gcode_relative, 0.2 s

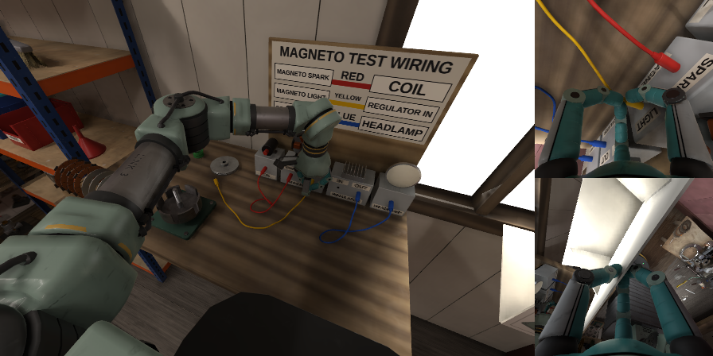R 388 -525 323, 0 0 -100, -100 2 0, 0, tips 0 -11 146, 4 2 146, -5 2 145. L 588 100 41, 13 0 -99, 51 86 6, 5, tips 0 11 134, 8 -6 130, -6 -9 132. Base. Head 23 42. Camera 100 30 507, 69 29 -67, 38 -92 0

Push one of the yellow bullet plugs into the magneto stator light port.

T1 G91 G1 X0.4 Y0.0 Z-0.2 A0.0 B0.0 C0.0 S33.8
T2 G91 G1 X-6.9 Y0.0 Z-0.7 A0.0 B0.0 C0.0 S0.0
T2 M100 (thumb) 0.0 3.4 2.2
T2 M100 (index) 2.5 -2.5 2.9
T2 M100 (middle) -1.9 -3.3 1.9
